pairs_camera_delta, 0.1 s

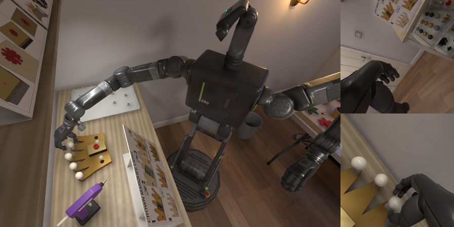R -544 168 927, -6 65 75, -74 48 -47, 38, tips 15 20 124, 23 73 126, 6 73 125, -10 40 66, -22 39 59. L 527 305 745, 0 92 38, 93 -13 33, 60, tips 15 -9 124, 21 -84 125, 4 -84 125, -12 -85 122, -27 -84 111. Base. Camera 896, 5 -65 -75

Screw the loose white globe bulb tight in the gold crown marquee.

R: position x=+0 y=-1 z=+1 rotation rx=-0.1 ry=+0.1 rz=+0.1 grip=-9 thumb thumb_x=+0 thumb_y=+5 thumb_z=+0 index index_x=+0 index_y=-7 index_z=-1 middle middle_x=+0 middle_y=-4 middle_z=+0 ring ring_x=+0 ring_y=+0 ring_z=+0 little little_x=+0 little_y=+0 little_z=+0 | L: position x=+0 y=+0 z=+0 rotation rx=+0.1 ry=+0.0 rz=+0.0 thumb thumb_x=+0 thumb_y=+0 thumb_z=+0 index index_x=+0 index_y=+0 index_z=+0 middle middle_x=+0 middle_y=+0 middle_z=+0 ring ring_x=+0 ring_y=-1 ring_z=+0 little little_x=-1 little_y=-3 little_z=-2 | base forward=+0 left=+0 turn_left=+0.0
